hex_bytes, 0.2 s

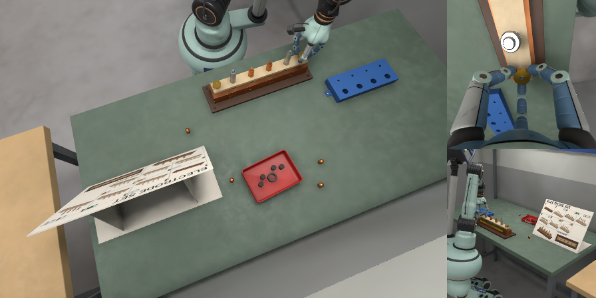R 271 670 570, -10 99 -3, 34 6 94, 27, tips 0 -20 147, 19 10 147, -20 12 147. Base. Camera 760, -2 95 30, 100 2 0

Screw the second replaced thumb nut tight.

8038098017F0803DA0E9F8008457C97847BA7B08A17977B7800800800
